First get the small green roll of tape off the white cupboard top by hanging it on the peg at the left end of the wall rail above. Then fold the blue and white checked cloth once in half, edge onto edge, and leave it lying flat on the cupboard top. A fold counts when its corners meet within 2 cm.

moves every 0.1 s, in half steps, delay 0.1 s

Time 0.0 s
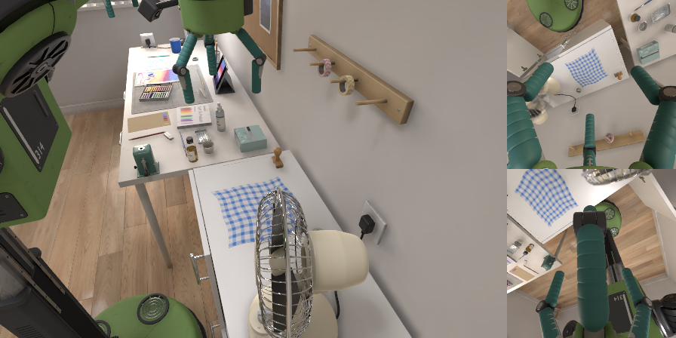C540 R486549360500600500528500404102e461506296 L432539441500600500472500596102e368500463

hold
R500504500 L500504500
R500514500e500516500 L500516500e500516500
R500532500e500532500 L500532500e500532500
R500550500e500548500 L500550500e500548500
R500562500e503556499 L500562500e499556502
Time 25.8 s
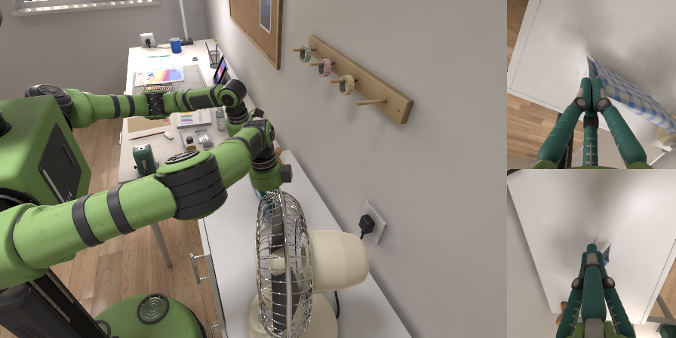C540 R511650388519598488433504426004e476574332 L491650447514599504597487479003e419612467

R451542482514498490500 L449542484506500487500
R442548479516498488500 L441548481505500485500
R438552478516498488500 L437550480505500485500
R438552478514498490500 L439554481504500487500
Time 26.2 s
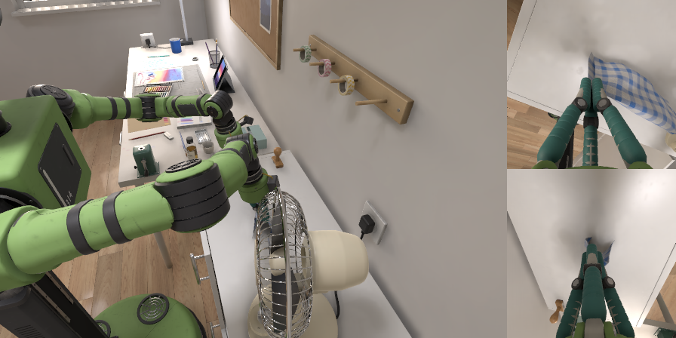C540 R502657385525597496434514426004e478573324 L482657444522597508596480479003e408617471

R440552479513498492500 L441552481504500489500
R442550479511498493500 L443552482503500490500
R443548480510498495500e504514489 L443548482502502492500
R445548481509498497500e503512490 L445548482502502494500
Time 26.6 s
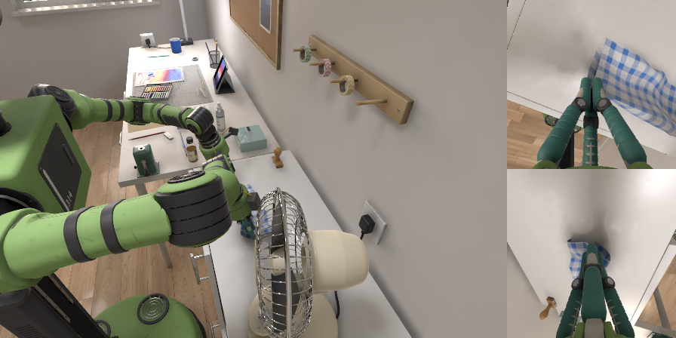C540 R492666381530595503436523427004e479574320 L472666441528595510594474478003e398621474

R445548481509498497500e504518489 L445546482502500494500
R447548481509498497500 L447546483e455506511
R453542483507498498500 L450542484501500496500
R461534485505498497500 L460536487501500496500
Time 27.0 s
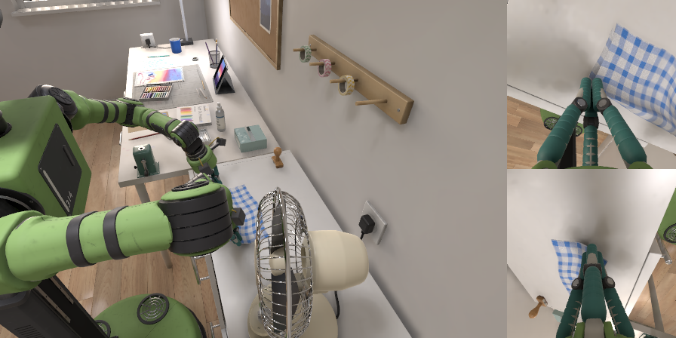C540 R483673378532594509438528427004e479578319 L463674438531594510593472478003e390622476

R474524490 L473524492
hold
R496504499 L496504499
R500500500500500500500
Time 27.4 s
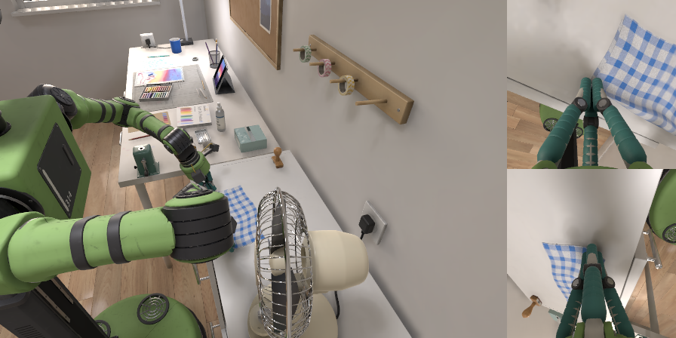C540 R480676377533594510438529427004e480580318 L460677437532594511593470478003e387623476

hold
hold
R500500500500500500538 L500500500500500500539
hold
L500498500
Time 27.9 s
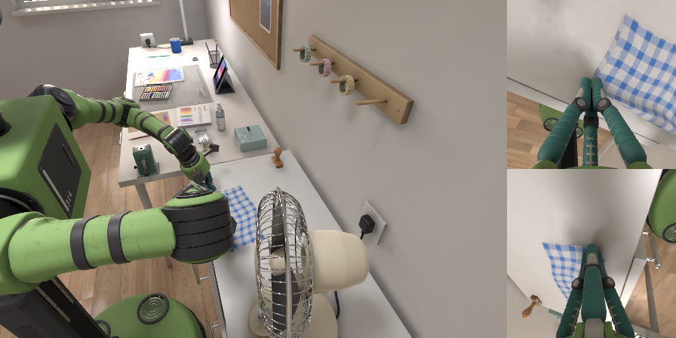C540 R480676377532594510438529427008e480580318 L460677437532594511593471478010e387623476

R500498500 L500498500
hold
R500498500
R502496494 L498496506
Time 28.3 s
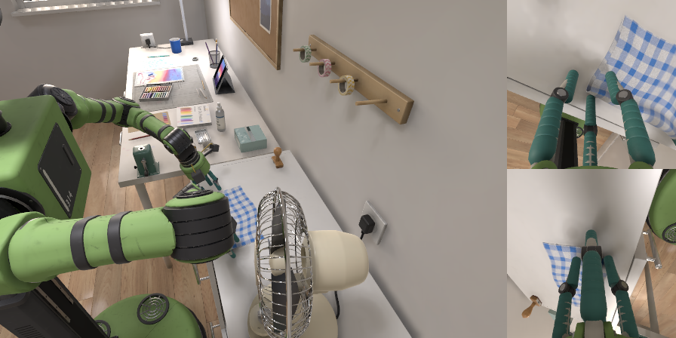C540 R480676377532594510438529427042e480580318 L460677437532594511593471478043e387623476

R506486481 L494486519
R510464470499500502500 L490464530499500502500
R509430471498500508500 L491428529498500508500
R508398482496500513500 L496398520496500511500
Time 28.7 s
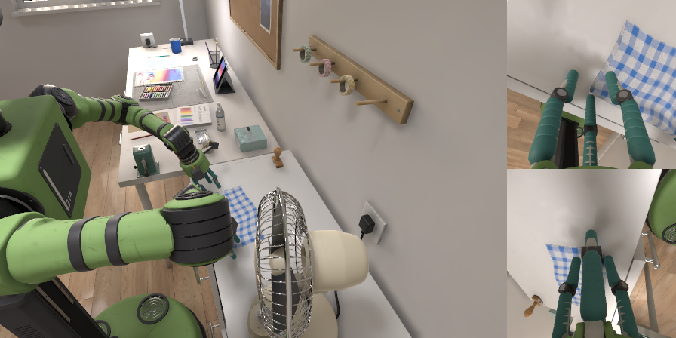C540 R481673374532594510438529427042e480576313 L459673441532594510593471478043e386619478

R504378493495500517500 L499378508495500517500
R503378499495500517500 L501378503495500517500
R501396503495500515500e481432473 L501396498495500515500
R499424502496500511500 L501424498496500511500
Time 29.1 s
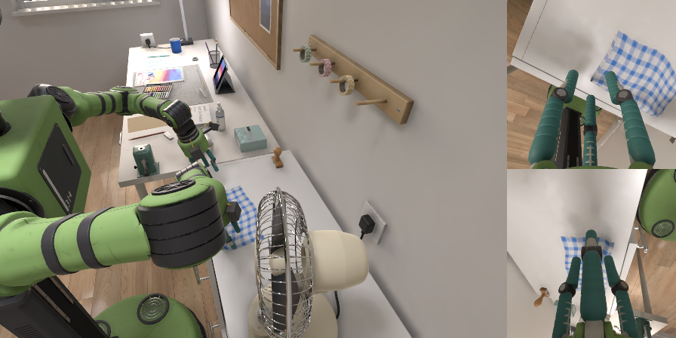C540 R481654372524597508436522427042e477563307 L459654442524597508595478479043e392612480

R499456502 L501458498
hold
hold
hold
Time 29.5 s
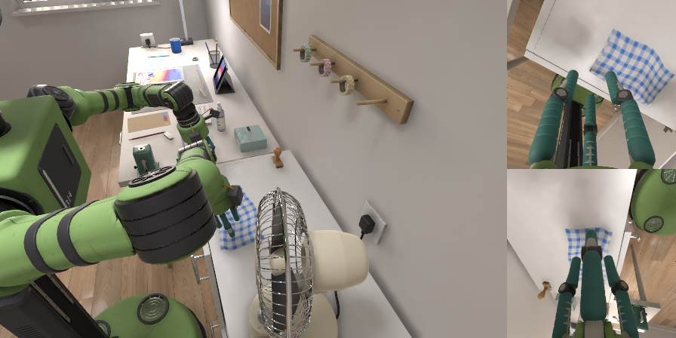C540 R481646372520598507435518426042e476559306 L458647442520598507596482479043e395611480

hold
R503504497497492497500
R506510494494484494500
R510516488490474491500
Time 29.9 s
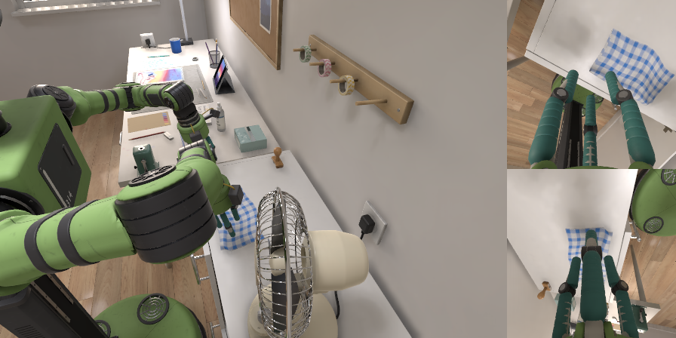C540 R482646372521598506438518424042e476559306 L459647442520598507596482479043e395611480

R513520485487466488500
R514522483486462485500
R516522484486460485500
R516524484486460485500
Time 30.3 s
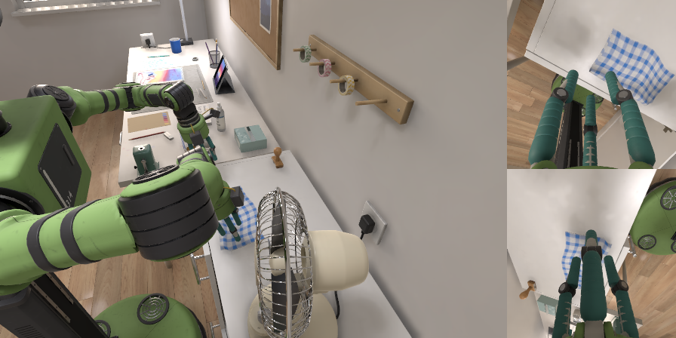C540 R484650369528596504456516412042e476560307 L459647442520598507596482479043e395611480

R516524484486458485500
R516524484484458484500
R513522485485458483500
R515522486485460483500e508520496
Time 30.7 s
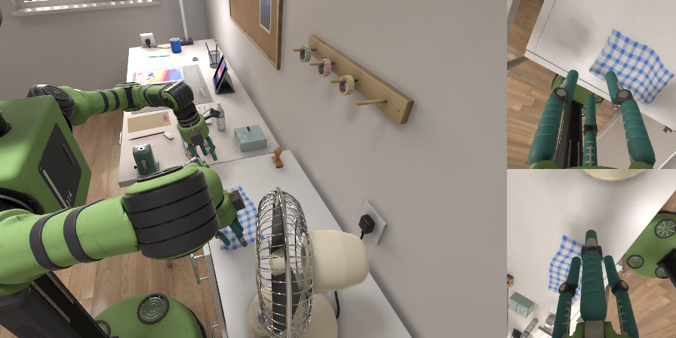C540 R486653367534594503477511403042e476561308 L459647442520598507596482479043e395611480

R515522486486460483500e507524492
R516524484486460485500e509532484
R516524482484458484500e508534482 L500500500
R514524483484458484500e509540480
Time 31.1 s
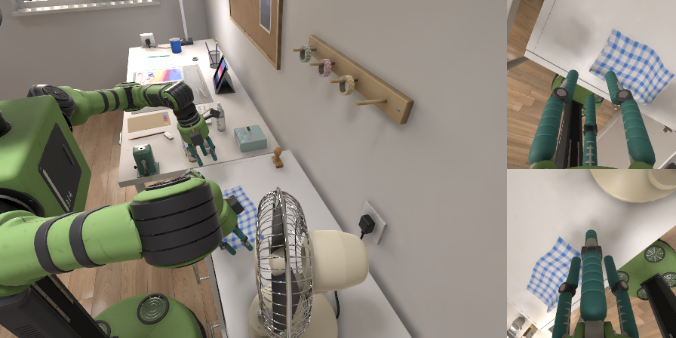C540 R489657365542591504502504400042e477564307 L459647442520598507596482479043e395611480

R513522485484458484500e507542477
R512524489486460483500e507544473
R511524491486460483500e505544477
R508526494486460483500e504536487
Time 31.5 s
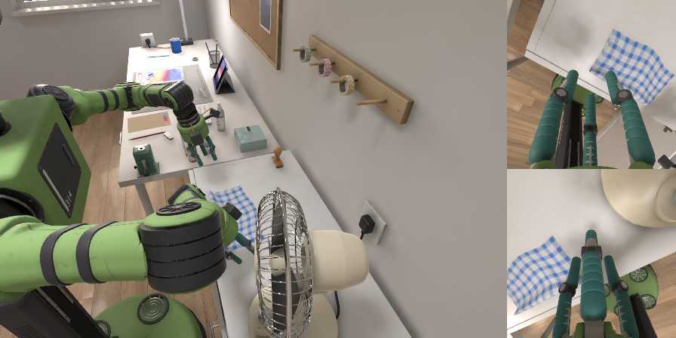C540 R491662362550586508528492404042e479573302 L458647442520598507596482479043e394611480

R506528495484458484500e504534489
R503530499484458484500e503538490
R500532500484458484500e502548482
R502530501486460483500e500550479
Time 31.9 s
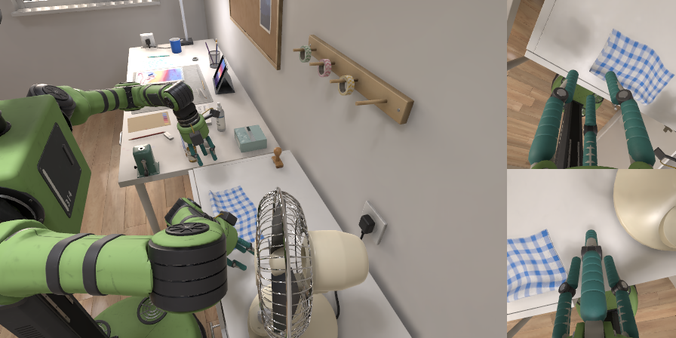C540 R492667362555582513549480415042e479579300 L459647442520598507596482479043e394610480

R500532500486460485500e500546481
R502528501486460483500e497544478
R499530502486462485500e496544480 L500500500
R499524502489468488500e496534480
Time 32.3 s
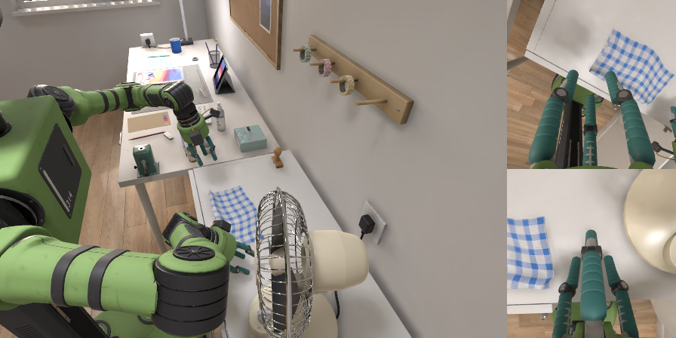C540 R492672362559578520565469431042e479587297 L459646442520598507596482479043e395611480

R501518503492476491500e496524486
R500510500495486494500e497516491
hold
hold
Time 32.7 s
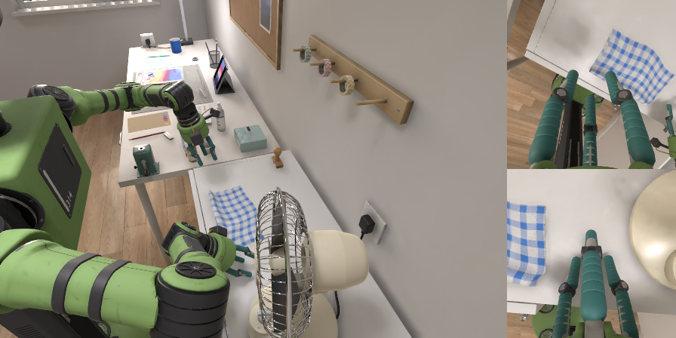C540 R492674362560577523571463440042e478591295 L459646442520598507596482479043e395610480

hold
R497498510494502506500
R493498523488506513500
R487494540481510521500
R482492549474514528500
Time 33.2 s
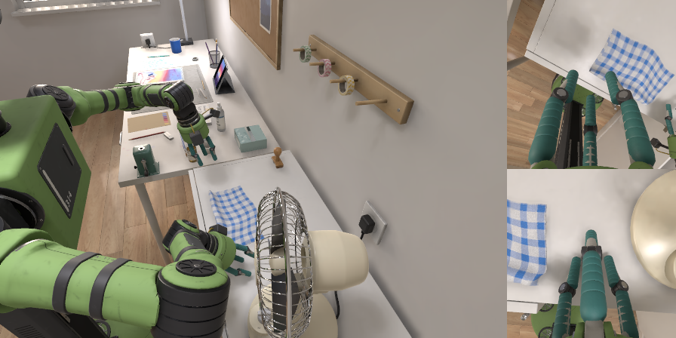C540 R492674364557580519571464440042e479589300 L459646442520598507596482479043e395611480

R479490554471514531500
R477492553472514529500
R478504541478510522500
R485518529484508516500
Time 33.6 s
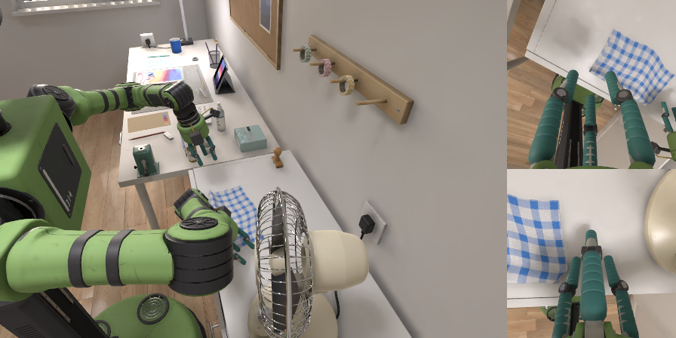C540 R488673373544590502572466440042e480585315 L459646442520598507596482479043e395611480

R492530512
R496532505
R500522500
R500512500
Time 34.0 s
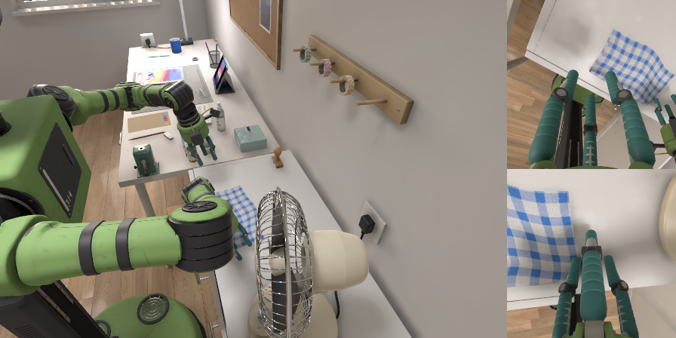C540 R487677375539592496572467440042e479588320 L459646442520598507596482479043e395610480

hold
hold
hold
R496506492
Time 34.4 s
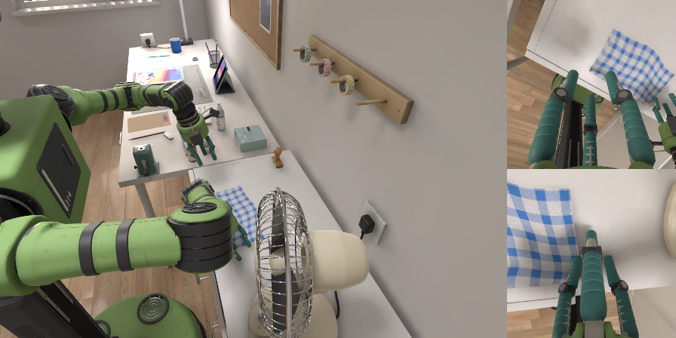C540 R487677376539592497572467439041e479589320 L458646442520598507596482479043e394611480

R488504490
R479504487
R473504487
R473504487
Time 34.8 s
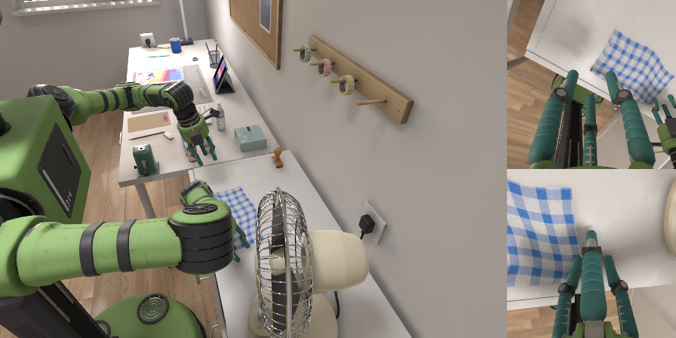C540 R485677375539592497572467439041e479589319 L459646442520598507596482479043e394611480

R474504490
R483502493
R491502495
hold
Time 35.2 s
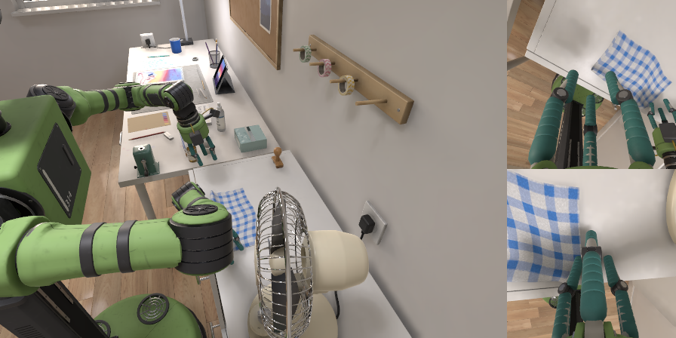C540 R481678373539592496572467439040e479589319 L459646442520598507596482479043e394611480

hold
hold
R512504502
R525504506
R536504512
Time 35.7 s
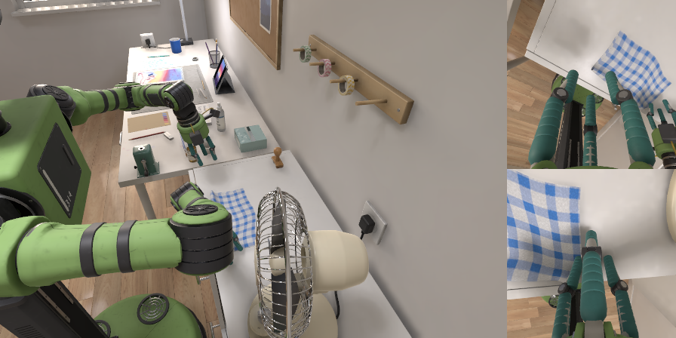C540 R481678373539592496572467439040e479589319 L458646442520598507596482479043e394610480

R538498512499500502500
R527484508497498503500
R511470504495496509500
R493468502488490517500
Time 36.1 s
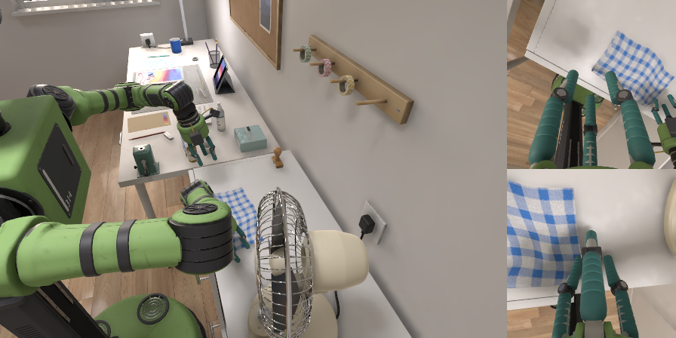C540 R486677375538592496573467440041e479588319 L459646442520598507596482479043e394611480

R483476501481486526500
R476484503477482533500
R473490504476482536500
R473490504475482538500
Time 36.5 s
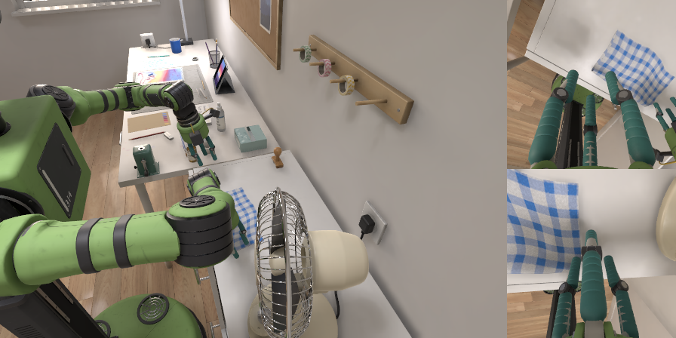C540 R484673375524596488582473449042e479585321 L459646442520598507596482479043e395611480

R474492502476482536500
R479492502480484529500
R483494501485488522500
hold
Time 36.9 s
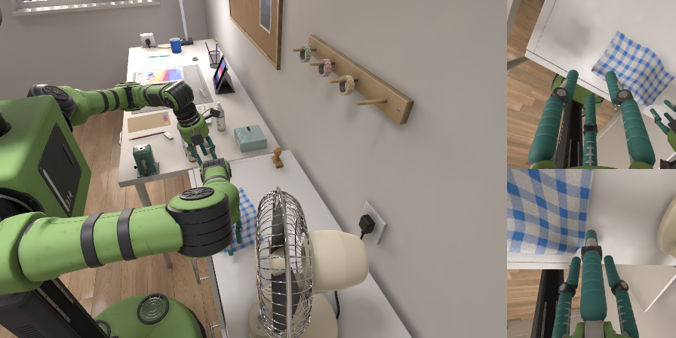C540 R480671376507597477591484461042e478586326 L459646442520598507596482479043e395610480

R496498499496496507500
hold
R500500500
hold
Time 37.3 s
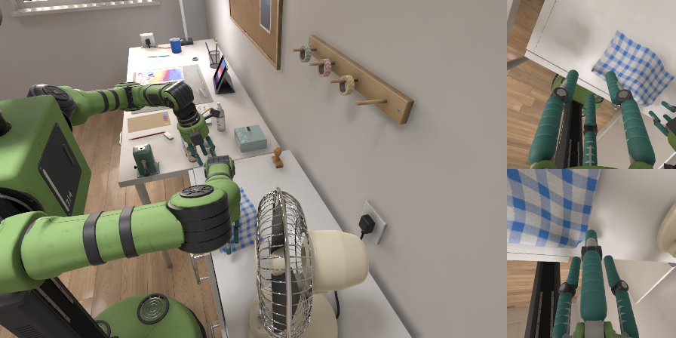C540 R479671376503597475592488464042e478586327 L459646442520598507596482479043e395611480

hold
R497514495500500500513
R497526491
R496536486
R497536489
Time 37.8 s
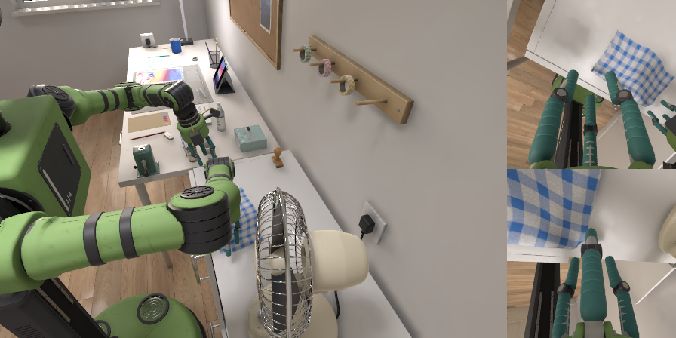C540 R478673375503597475592488464055e478588326 L459646442520598507596482479043e394611480

R498534493
R499528497
R498520499
hold
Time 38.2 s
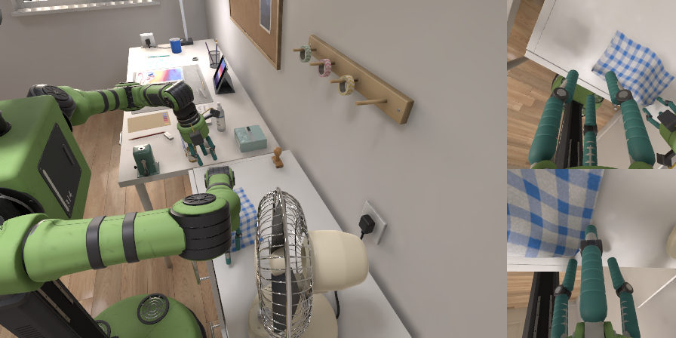C540 R478678374503597475592487464055e478591326 L459646442520598507596482479043e394610480

hold
hold
R498506499497498501500
hold
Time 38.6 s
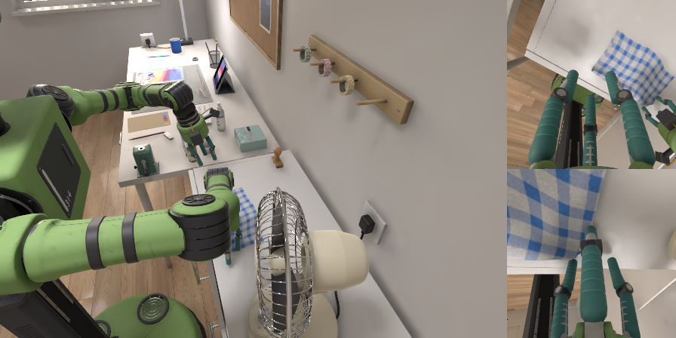C540 R478679374504597475592487463055e478591326 L458646442520598507596482479043e394610480

hold
hold
R498508499499500502490
R497508501499500502490
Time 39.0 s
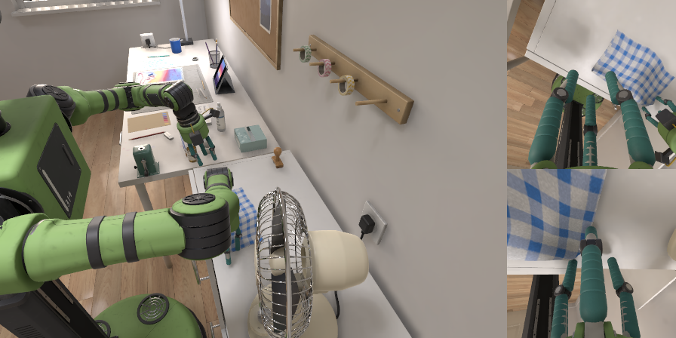C540 R478679374505597475592486464054e478591327 L458646442520598507596482479043e394611480

R497508503499500502490
R497508503499500504490
R497508501499500504490
R496508499499500504490
